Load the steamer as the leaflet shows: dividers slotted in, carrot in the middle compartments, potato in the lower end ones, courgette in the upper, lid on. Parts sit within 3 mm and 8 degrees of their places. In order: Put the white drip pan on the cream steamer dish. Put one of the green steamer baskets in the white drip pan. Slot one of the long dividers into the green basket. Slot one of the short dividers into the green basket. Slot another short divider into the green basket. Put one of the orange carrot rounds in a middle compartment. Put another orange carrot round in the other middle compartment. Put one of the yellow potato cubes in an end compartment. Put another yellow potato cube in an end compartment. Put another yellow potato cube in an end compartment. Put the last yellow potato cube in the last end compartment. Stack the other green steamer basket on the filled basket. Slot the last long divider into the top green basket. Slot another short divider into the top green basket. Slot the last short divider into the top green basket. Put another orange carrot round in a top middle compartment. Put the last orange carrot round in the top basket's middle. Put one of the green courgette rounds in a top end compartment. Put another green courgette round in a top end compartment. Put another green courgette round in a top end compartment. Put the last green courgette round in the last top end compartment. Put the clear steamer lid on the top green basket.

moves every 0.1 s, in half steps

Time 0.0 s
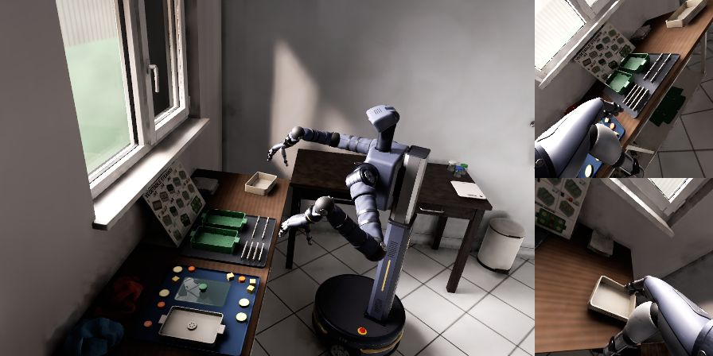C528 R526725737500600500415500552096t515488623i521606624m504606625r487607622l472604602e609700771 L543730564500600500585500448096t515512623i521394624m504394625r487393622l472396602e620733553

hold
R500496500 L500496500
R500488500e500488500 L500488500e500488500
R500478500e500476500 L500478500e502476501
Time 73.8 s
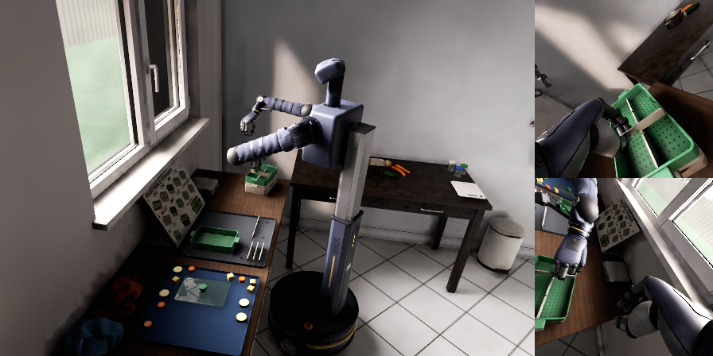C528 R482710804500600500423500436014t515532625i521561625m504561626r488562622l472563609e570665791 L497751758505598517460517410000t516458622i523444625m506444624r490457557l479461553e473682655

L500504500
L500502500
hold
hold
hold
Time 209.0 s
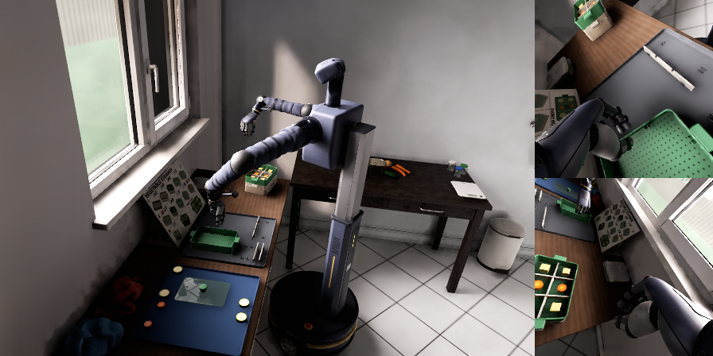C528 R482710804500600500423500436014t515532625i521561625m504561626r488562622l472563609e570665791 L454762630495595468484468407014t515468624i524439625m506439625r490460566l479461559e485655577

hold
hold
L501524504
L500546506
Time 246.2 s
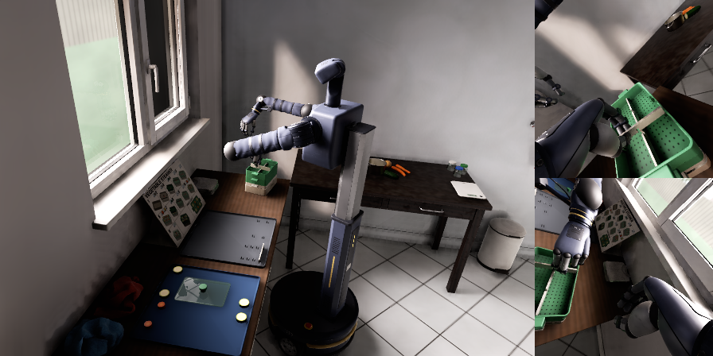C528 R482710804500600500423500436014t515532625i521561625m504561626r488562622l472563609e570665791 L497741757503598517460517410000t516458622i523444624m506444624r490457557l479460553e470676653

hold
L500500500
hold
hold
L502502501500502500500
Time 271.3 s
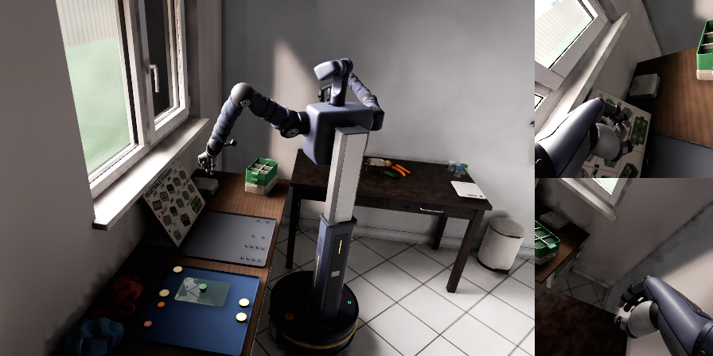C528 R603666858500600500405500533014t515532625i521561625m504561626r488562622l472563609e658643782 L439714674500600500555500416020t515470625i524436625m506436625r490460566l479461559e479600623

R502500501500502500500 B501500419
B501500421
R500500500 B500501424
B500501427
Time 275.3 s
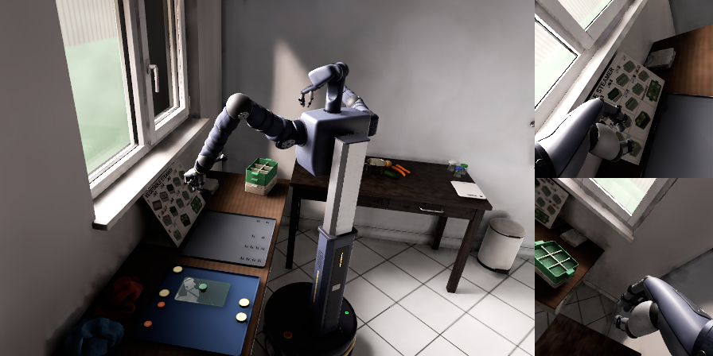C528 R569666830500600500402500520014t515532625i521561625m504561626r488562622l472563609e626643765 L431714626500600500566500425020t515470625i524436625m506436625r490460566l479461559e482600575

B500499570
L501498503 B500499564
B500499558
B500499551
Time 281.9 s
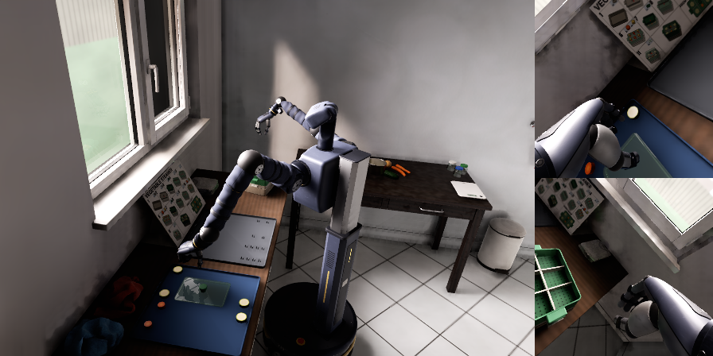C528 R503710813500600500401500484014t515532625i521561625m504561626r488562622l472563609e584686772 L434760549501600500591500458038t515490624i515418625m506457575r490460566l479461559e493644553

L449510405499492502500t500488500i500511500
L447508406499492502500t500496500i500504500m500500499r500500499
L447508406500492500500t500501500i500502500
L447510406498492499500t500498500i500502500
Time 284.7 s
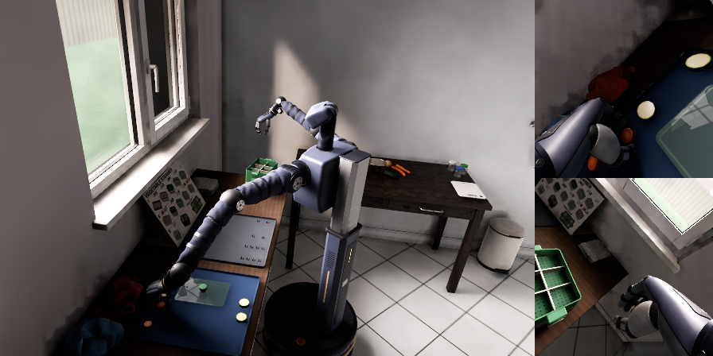C528 R503710813500600500401500484014t515532625i521561625m504561626r488562622l472563609e584686772 L413776512500600500595500468023t515480624i516427625m506457575r490460566l479461559e477683550

hold
hold
L502498501
Lt500496500i500504500
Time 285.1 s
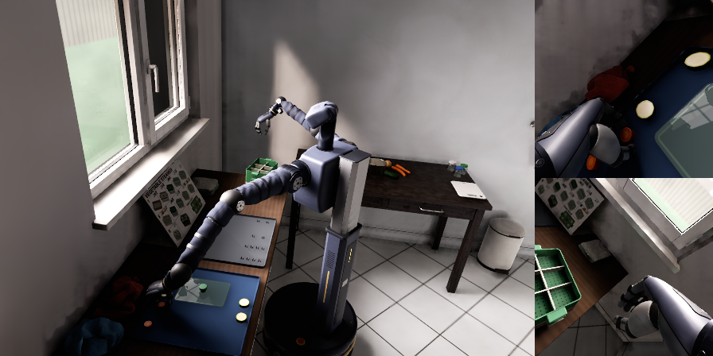C528 R504710813500600500401500484014t515532625i521561625m504561626r488562622l472563609e584686772 L413777512500600500595500468023t515480624i516427625m506457575r490460566l479461559e477684550

L501500498t500495500
Li500505500
Lt500495500i500505500
Lt500496500
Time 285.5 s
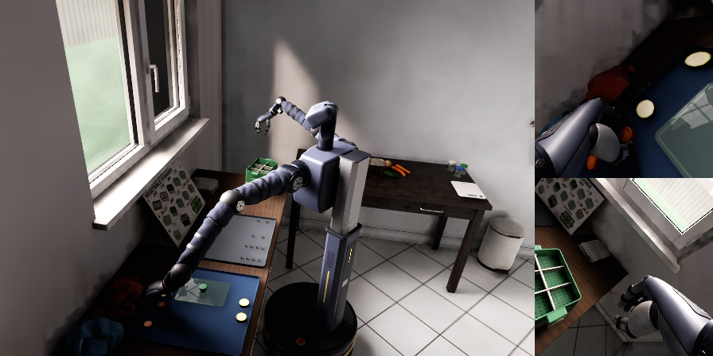C528 R503710813500600500401500484014t515532625i521561625m504561626r488562622l472563609e584686772 L413777512500600500595500468014t515474625i516433626m506457575r490460566l479461559e477684550

Lt500491498i500508498m500500499
Lt501480494i502519494m500500497r500499497l500500498
Lt502473490i504526489r500500497
Lt502476492i504524491m500500497l501500497
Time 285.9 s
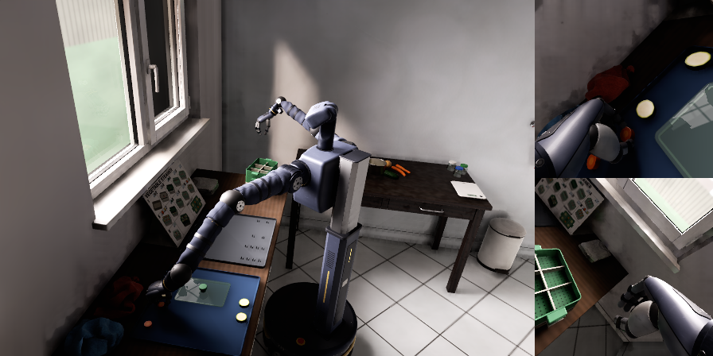C528 R503710813500600500401500484014t515532625i521561625m504561626r488562622l472563609e584686772 L413777512500600500595500468010t515471624i515435625m506457572r490460564l479461558e477684550

Lt502477492m500500497r500500497
L500496500t502478492i503522492m500500497l501499498
L500476506t502480493i503520493m500500497r500500497l500500498
L502456520500502500500t502482494i503518494m500500497r500500497l500500498
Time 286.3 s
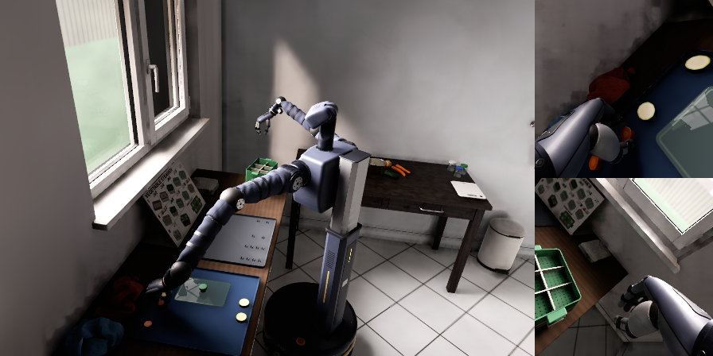C528 R503710813500600500401500484014t515532625i521561625m504561626r488562622l472563609e584686772 L413773513500600500595500468010t515471624i515435625m506456568r490460561l479460555e477681550

L510452554500506500500t501484495i503517495m500500497l500500498
L515462587502508501500i503516495m500500497r500499497l500499498
L521468602500510500500t501485496m500500497l500499498
L525474603500510500500t501486496i502515495l500499498
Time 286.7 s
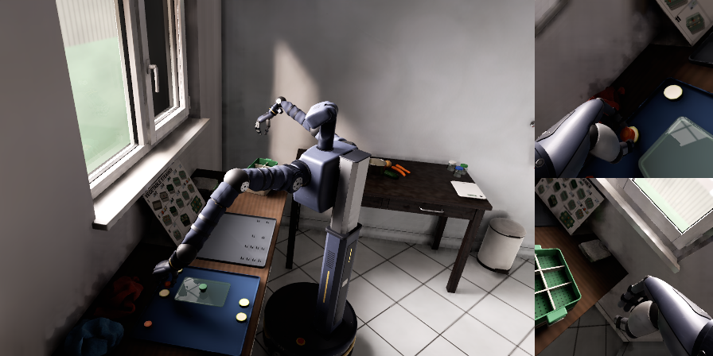C528 R504710813500600500401500484014t515532625i521561625m504561626r488562622l472563609e584686772 L416766529499600499593501463010t515471624i516435625m506456565r490459558l478459553e480662552

L526476606503510499500m500499498r500499499
L526478606503510499500l500499499
L524478605501510498500
L522478606501510498500t501484495i502516495m500499499r500499499
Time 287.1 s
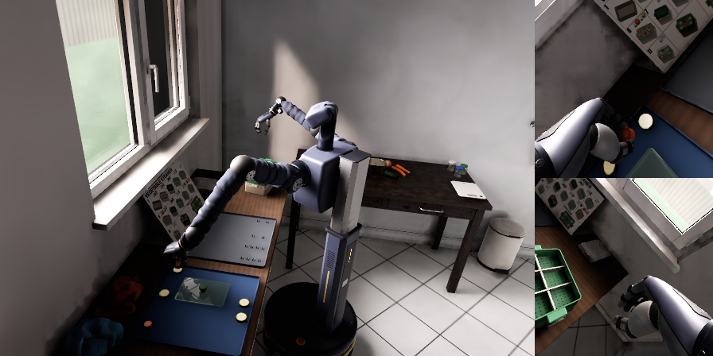C528 R503710813500600500401500484014t515532625i521561625m504561626r488562622l472563609e584686772 L422761552500600500590500456011t515471624i515435625m506455563r490459557l478458551e486650554

L522476606500510500500
L520474604502510501500
L520472606502510501500
L519472607501510498500
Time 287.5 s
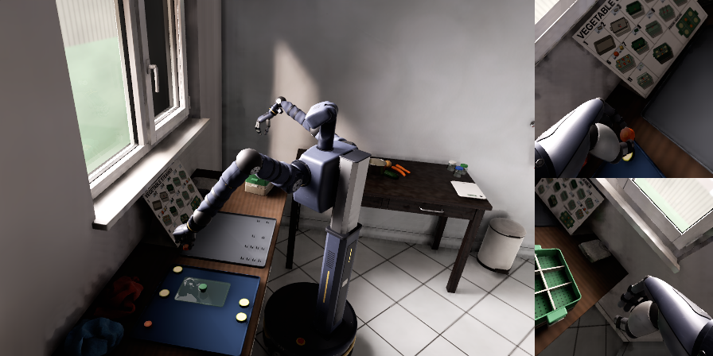C528 R504710813500600500401500484014t515532625i521561625m504561626r488562622l472563609e584686772 L426755579499600500586501449011t515471624i515435625m506455562r490458556l478458551e491643555

L519472607501510498500
L521474608500510500500
L523472609502508501500
L523470609503508499500
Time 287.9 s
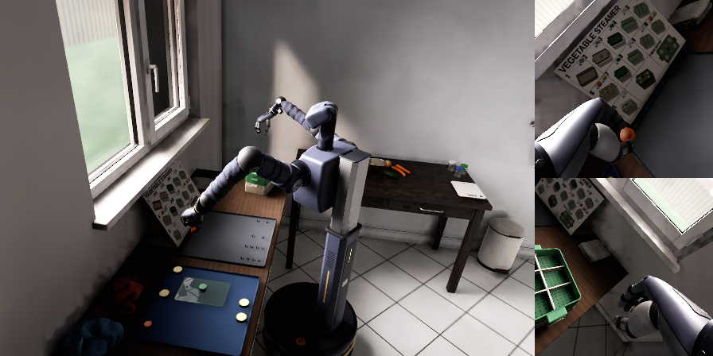C528 R503710813500600500401500484014t515532625i521561625m504561626r488562622l472563609e584686772 L430749600499600500583500444011t515471624i515435625m506455562r490458556l478458551e492641555

L522472606502510501500
L520476606500510500500
L522476606500510500500
L526476606503510499500
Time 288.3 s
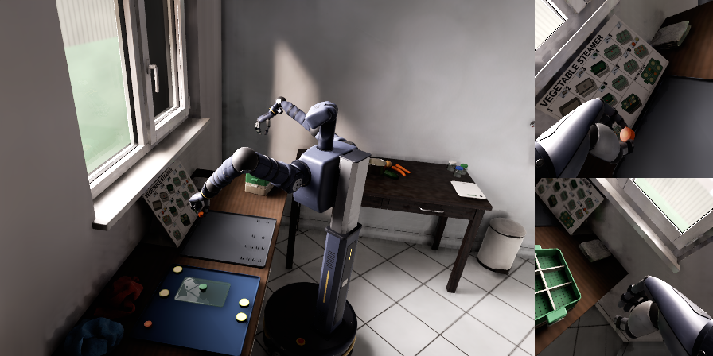C528 R503710813500600500401500484014t515532625i521561625m504561626r488562622l472563609e584686772 L436743626500600500578500437011t515471624i515435625m506455562r490458556l478458551e488643558

L530476605502510501500
L536480602500510500500e453534520
L540484602502510501500e448536529
L546486602502510501500e445534539
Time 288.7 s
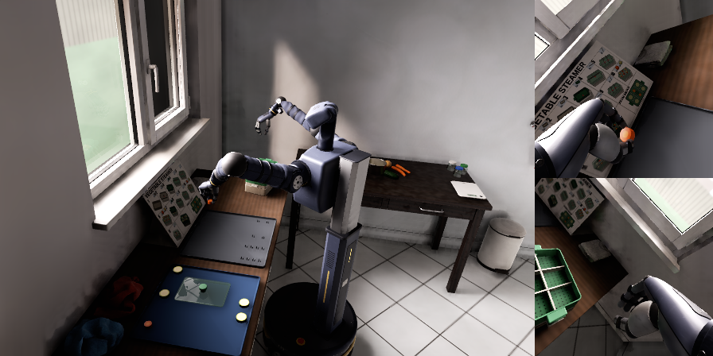C528 R503710813500600500401500484014t515532625i521561625m504561626r488562622l472563609e584686772 L444739649500600500573500431011t515471624i515435625m506455562r490458556l478458551e477650562

L549488599502510501500e446514560
L551492599502510501500
L556494599502510501500
L558494597503510499500
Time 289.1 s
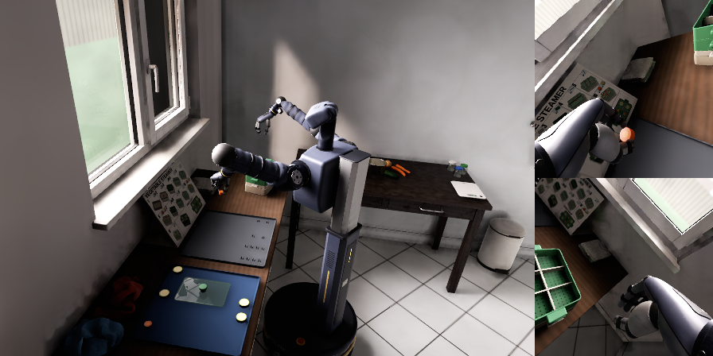C528 R503710813500600500401500484014t515532625i521561625m504561626r488562622l472563609e584686772 L456738670500600499568500426011t515471624i515435625m506455562r490458556l478458551e466649580

L558492597503510499500
L558492597502510501500e484480611
L559494595502512501500e480508599
L560494594502512501500e480520592
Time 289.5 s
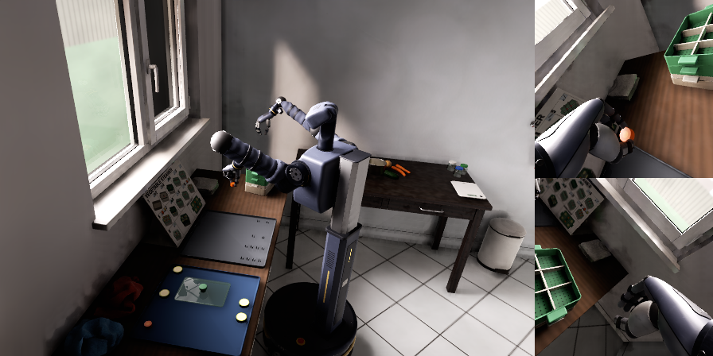C528 R504710813500600500401500484014t515532625i521561625m504561626r488562622l472563609e584687772 L469737692499600500561500421011t515471624i515435625m506455562r490458556l478458551e462646604

L556496592503510499500e484526592
L555498594503510499500e490530594
L554500590500510500500e477568581
L540500564500506500500e473582550
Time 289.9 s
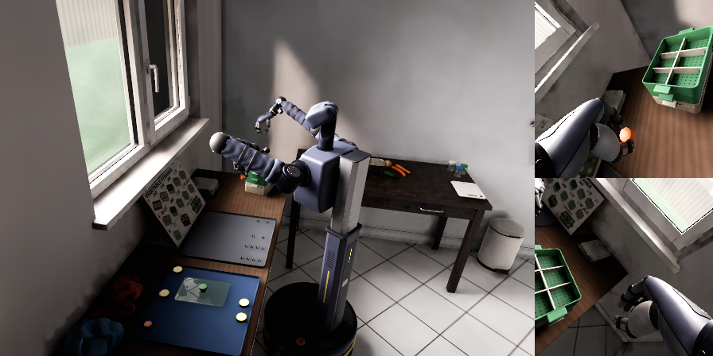C528 R504710813500600500401500484014t515532625i521561625m504561626r488562622l472563609e584686772 L479736710499600500556500417011t515471624i515435625m506455562r490458556l478458551e458655624

L515500526503502499500e484548516
L501498503e497512501
Le501500498
hold
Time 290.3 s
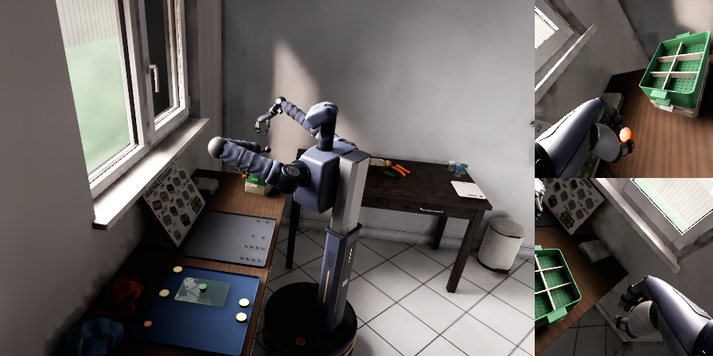C528 R503710812500600500401500484014t515532625i521561625m504561626r488562622l472563609e584687772 L481736713500600501555501417011t515471624i515435625m506455562r490458556l478458551e456661626

hold
L498500499
L491498495
L481494487
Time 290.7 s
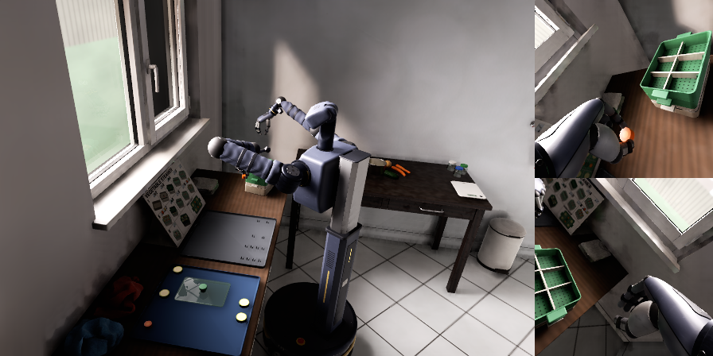C528 R503710813500600500401500484014t515532625i521561625m504561626r488562622l472563609e584686772 L480736712500600501555500417011t515471624i515435625m506455562r490458556l478458551e456661625

L473490480500498500500
L464488475500496500500
L454484468500496500500
L446482459498496499500
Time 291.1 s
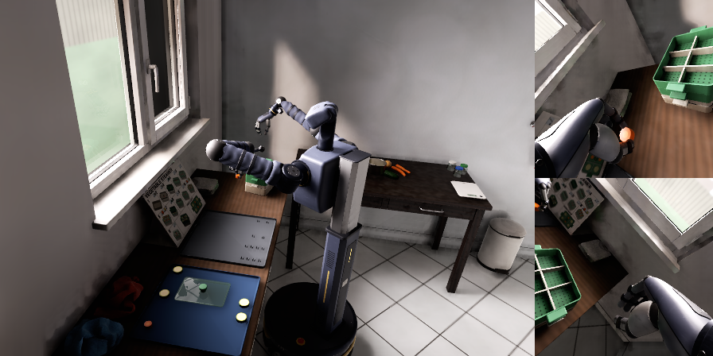C528 R504710813500600500401500484014t515532625i521561625m504561626r488562622l472563609e584686772 L471733706500600500557500418011t515471624i515435625m506455562r490458556l478458551e455660616

L441480451498494499500t500485495i503516495r499499500
L435476443500492500500
L434474434500492500500
L433472423499494502500t501482495i502518494
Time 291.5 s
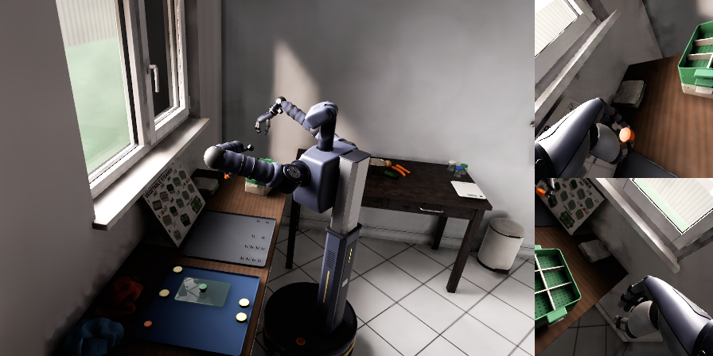C528 R503710813500600500401500484014t515532625i521561625m504561626r488562622l472563609e584687772 L457728693500600500562500421011t514471624i516435625m506455562r489457556l478458551e456660598

L435474415499494502500t502480494i503520493e521510398
L442476409500494500500i503521493e528518396
L450478403498494499500i503520493e533528399
L459486402t502481495i502519494e537542401
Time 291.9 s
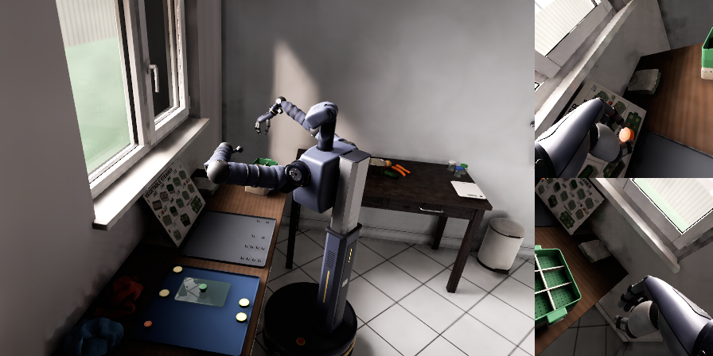C528 R503710813500600500401500484014t515532625i521561625m504561626r488562622l472563609e584687772 L446723675500600500565500424011t514471624i515435625m506455562r489457556l478458551e462665575

L468494405t502482495i503518494e539560408
L481500411500502500500t502484495i503517495e542572419
L490506421498504499500t502486496i503515496e537584434
L499512432497506501500t502488496i502513496e535594451
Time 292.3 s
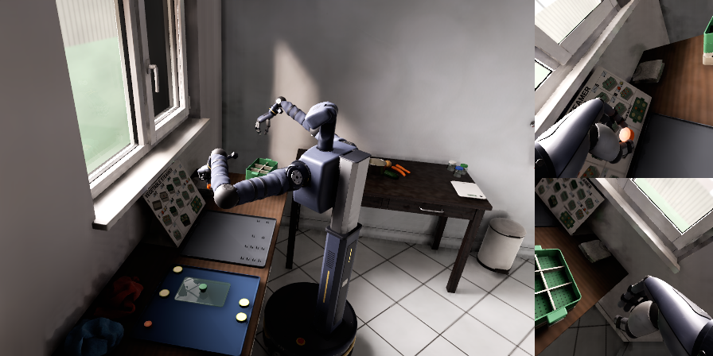C528 R503710813500600500401500484014t515532625i521561625m504561626r488562622l472563609e584687772 L441723653500600501563500423011t514471624i516435625m506455562r489457556l478458551e471681557

L504520444497506501500t502489497i502512497e535598465
L506520458498508499500t502490498i501511497e527604484
L508522469498510499500t501488497e523606499
L515528480498512499500t501488497i501512496e522602511
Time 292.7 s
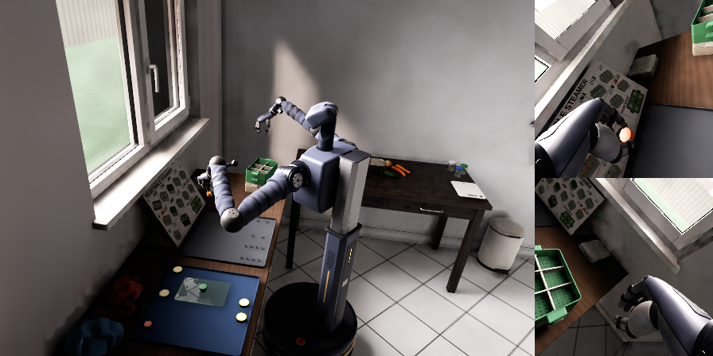C528 R503710813500600500401500484014t515532625i521561625m504561626r488562622l472563609e584686772 L443728645500600500558500419012t515471624i516435625m506455562r489457556l478458551e478705552

L532540500498522499500e520590517
L549544529500536500500t501489497i501511497e508560521
L549532542500536500500e494534523
L537516540500528500500t502487497i502512497e486524529
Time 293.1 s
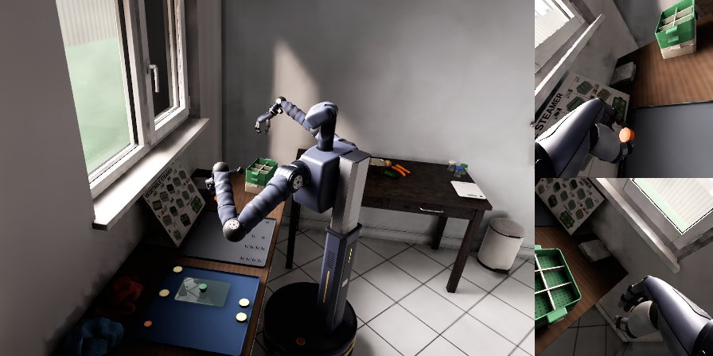C528 R504710813500600500401500484014t515532625i521561625m504561626r488562622l472563609e584687772 L452736650500600500537500407012t515471624i515435625m506455562r489457556l478458551e479719557

L528506535500522500500e484520530
L524504529500518500500e485522531
L521502526500514500500t501489497i502511497e489522528
L518500523500512500500t500491497i501510497e490518524
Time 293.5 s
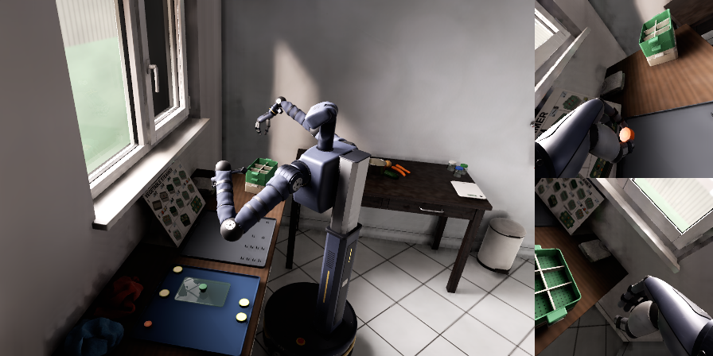C528 R503710813500600500401500484014t515532625i521561625m504561626r488562622l472563609e584687772 L457737657500600500525500403011t515471624i516435625m506455562r489457556l478458551e476724563

L513500517501510498500t500492498e493514521
L510500514501508498500i501509498e495512515
L508498509t501488497i501511497e496508511
L503500503500502500500t502486496i502513496
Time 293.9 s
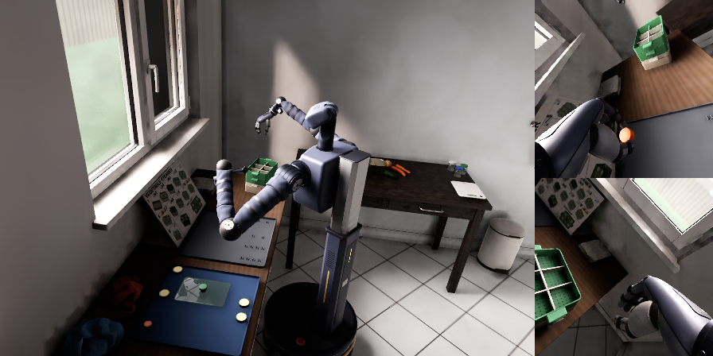C528 R503710813500600500401500484014t515532625i521561625m504561626r488562622l472563609e584686772 L459737660500600500520500402012t515472624i515435625m506455562r489457556l478458551e475726567

hold
Lt501487497
hold
hold
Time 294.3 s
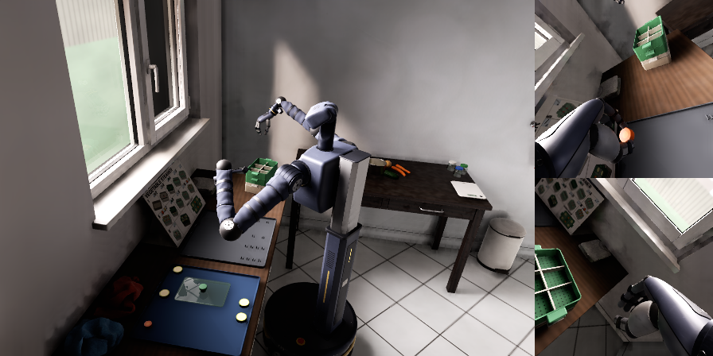C528 R503710813500600500401500484014t515532625i521561625m504561626r488562622l472563609e584686772 L459737660500600500520500402012t515472624i515436625m506455562r489457556l478458551e475727567

L516498528500498500500
L533498559500496500500
L541498581502496501500t501488497i502511497e468528589
L546496589502494501500e472536609
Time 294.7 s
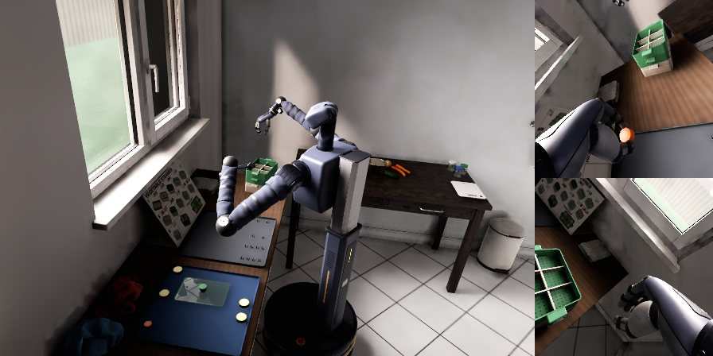C528 R503710813500600500401500484014t515532625i521561625m504561626r488562622l472563609e584686772 L466737673500600500522500403012t515472624i516435625m506455562r489457556l478458551e469730579

L551494593500494500500t501489497i501510497
L551496593500494500500
L549498594502494501500
L549498594502494501500
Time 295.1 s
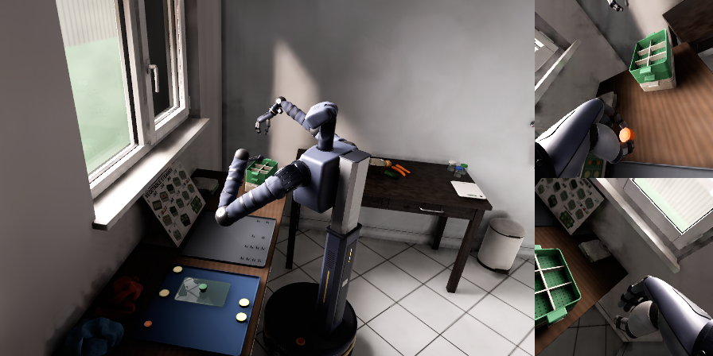C528 R503710813500600500401500484014t515532625i521561625m504561626r488562622l472563609e584687772 L477736694500600500527500404012t515471624i515435625m506455562r489457556l478458551e465735606

L548498592500494500500
L548498592500494500500t501488497i502512497
L550498590502494501500
L550498590502494501500
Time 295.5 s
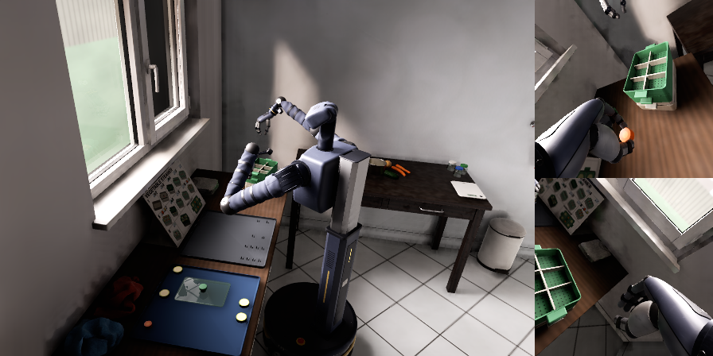C528 R503710813500600500401500484014t515532625i521561625m504561626r488562622l472563609e584687772 L488736714500600500531500405012t515471624i515435625m506455562r489457556l478458551e468736630

L549498592502494501500
L549500592e526478587
L549500592502496501500t501490497i502510497e510452577
L549498592502494501500t501490498e501432572
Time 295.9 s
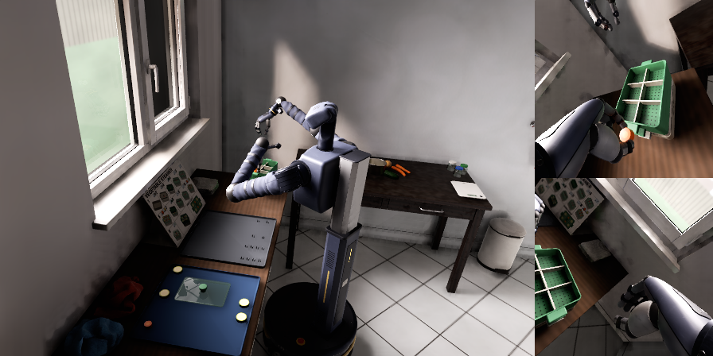C528 R504710813500600500401500484014t515532625i521561625m504561626r488562622l472563609e584687772 L499735735500600500535500406012t515471624i516435625m506455562r489457556l478458551e473730649

L548498592502494501500t501491498i501510498e513436574
L548498592503494499500t501489497i501511497e536458575
L547500587501494498500t501487497i501512497e546470570
L542502577500494500500t501489497i501511497e537458559
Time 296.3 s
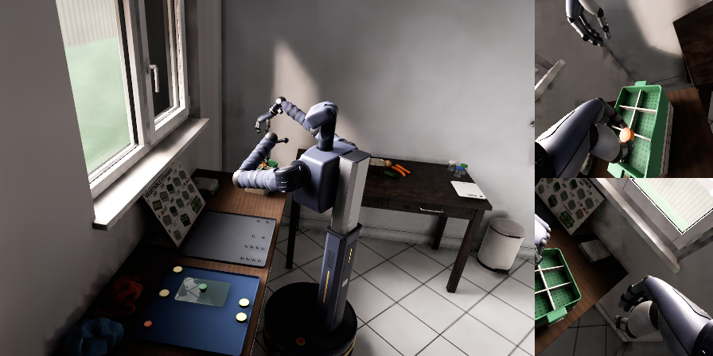C528 R503710813500600500401500484014t515532625i521561625m504561626r488562622l472563609e584687772 L508735753500600499539499408012t515471624i515435625m506455562r489457556l478458551e480719666

L529506554t501491498i501509498e517456537
L515508530503498499500t501492498i501508498e504468518
L506508513t501494498i501507498m500500501e496480505
L501504504t500495499i501506499m500501502r500500501l501500501e492484499
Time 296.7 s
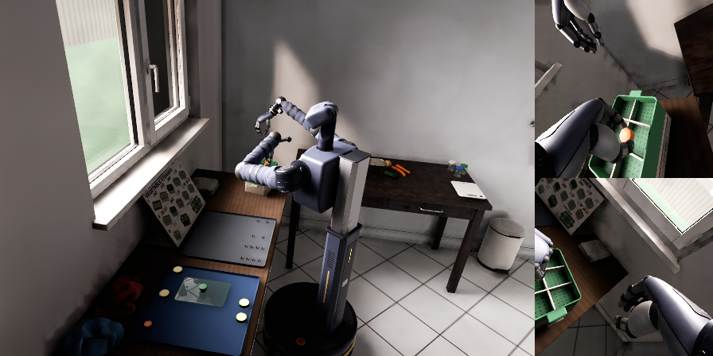C528 R503710813500600500401500484014t515532625i521561625m504561626r488562622l472563609e584687772 L512737761500600500541500409012t515472624i515435625m506455563r489457556l478458551e482711672

L498502499t500495499i501505499m500501503r500501502l501501502e491486497
Lt500492498i501508498e491486497
Lt501491498i501509497m500500501r501500500
L498500499i501509498m500499499r500499499l500500499e494490498
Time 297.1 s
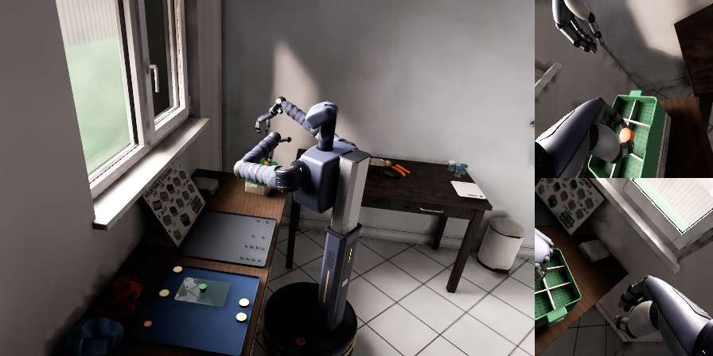C528 R504710813500600500401500484014t515532625i521561625m504561626r488562622l472563609e584687772 L512737761500600500541500409012t515472624i515435625m506456565r490458558l478459553e480708672

Le494488498
Lt501489497i502511497l500499499
Lm500500499r500500499l500499499
Lt500491498i501509497
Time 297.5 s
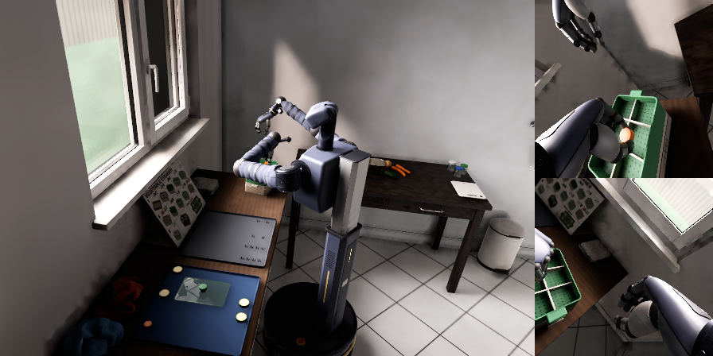C528 R503710813500600500401500484014t515532625i521561625m504561626r488562622l472563609e584686772 L512737761500600500541500409012t515472624i516435625m506455563r490457557l478458551e480707671

L500502500i501508498
L502518501t501490498i501509498e498498499
L503534503t501488497i501511497e496494499
L501538503e497502497
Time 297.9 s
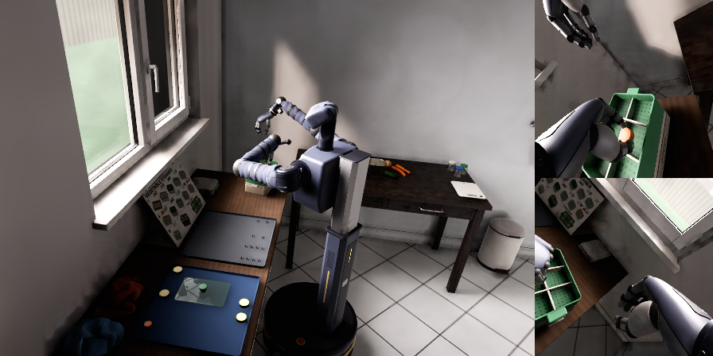C528 R504710813500600500401500484014t515532625i521561625m504561626r488562622l472563609e584686772 L512741762500600500541500409011t515471624i515435625m506455563r490457556l478458551e479706671

L503538499t501491498i501510497r500499499e499514496
L503534499t501492498i501509498
L501524498t501493498i501508498
L501512498r500500501
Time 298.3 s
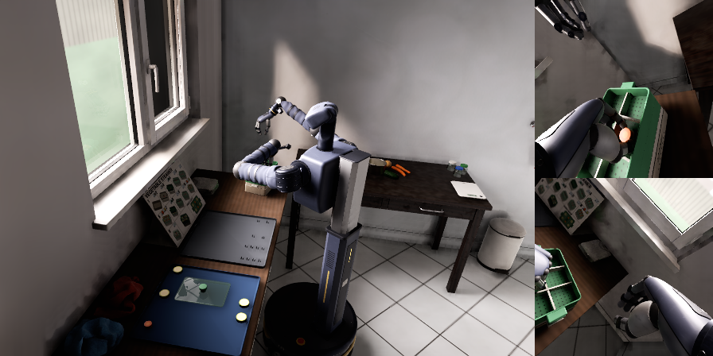C528 R503710813500600500401500484014t515532625i521561625m504561626r488562622l472563609e584687772 L513749762500600500541500409012t515472624i515435625m506455563r490457556l478458551e479709671

L501506498i501507498m500500501r500501501l501501501
Li501508498
Lt501491498i502510497
Lt501488498i502512497
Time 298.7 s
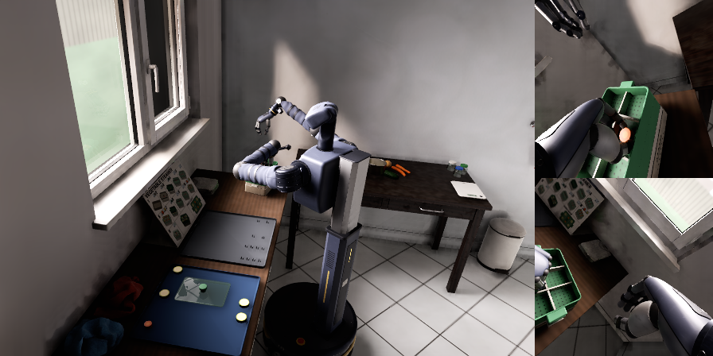C528 R503710813500600500401500484014t515532625i521561625m504561626r488562622l472563609e584687772 L513749761500600500541500409012t515472624i515435625m506455564r490458557l479459552e479710670

Lt501487497i502513496m500500499r500499499l500499499
Lt501486496i502514496
Lt501488497i502512497
Lt500492498i501508498
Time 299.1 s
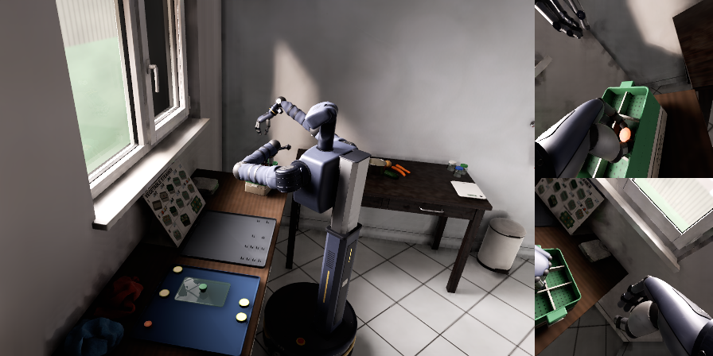C528 R503710813500600500401500484014t515532625i521561625m504561626r488562622l472563609e584687772 L513749761500600500541500409011t515471624i516435625m506455563r490457556l478458551e479710670

Lt500497499i500503499
L500500500t500501500i500499500
Lt500502500i500498500
Lt500503500i500497500
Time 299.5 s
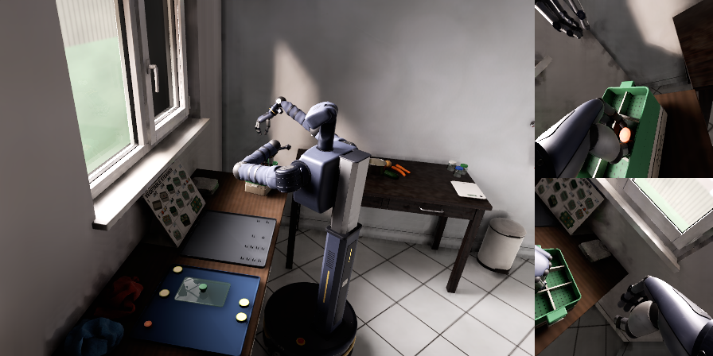C528 R503710813500600500401500484014t515532625i521561625m504561626r488562622l472563609e584687772 L513749762500600500541500409014t515473624i515433625m506455563r490457556l478458551e479710670

Lt500504500i500497500
Lm500500501r500501501l500501501
Lt500503500i500499500
Lt501503500
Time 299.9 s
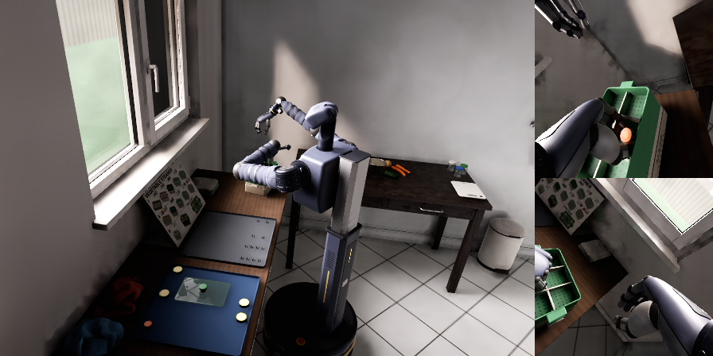C528 R503710813500600500401500484014t515532625i521561625m504561626r488562622l472563609e584687772 L513749762500600500541500409018t514476624i515431625m506455563r490458557l478459552e479710670

hold
L501496498
L503474499
L500452494
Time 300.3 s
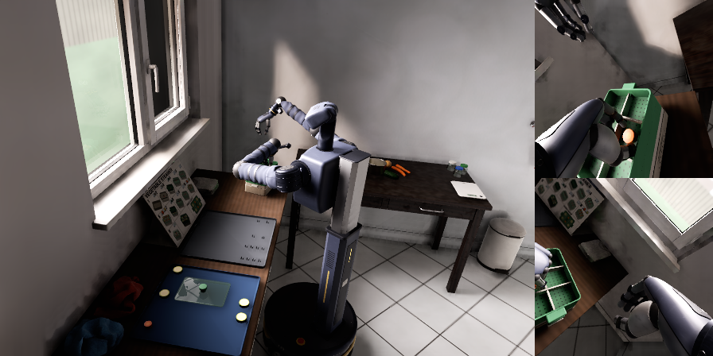C528 R503710813500600500401500484014t515532625i521561625m504561626r488562622l472563609e584687772 L513745761500600500541500409020t515478624i515431625m506455564r490458557l478459552e479709671

L487446477500496500500m500501503r500500502l501500502
L468454456500490500500t500499500m500501506r500502503l500500503
L451474431500484500500m500501507r500502506l500501503e451490452
L440494415500480500500m500500506r500500504l501502503e444500435
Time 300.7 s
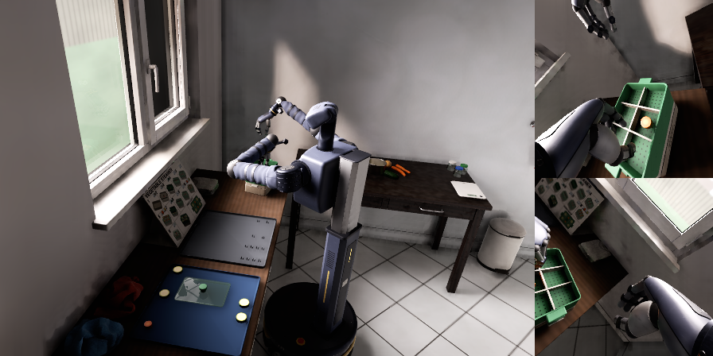C528 R504710813500600500401500484014t515532625i521561625m504561626r488562622l472563609e584687772 L505737750500600501549501413019t515477624i515430625m506457570r490460561l478460555e472705665

L435500409500480500500m500500502r500500504l501502503e446508427
L435500409498480499500m500500502l501501504e451508425
L437500410498478499500m500500502r500501503e456506422
L437502410498478499500e461504420
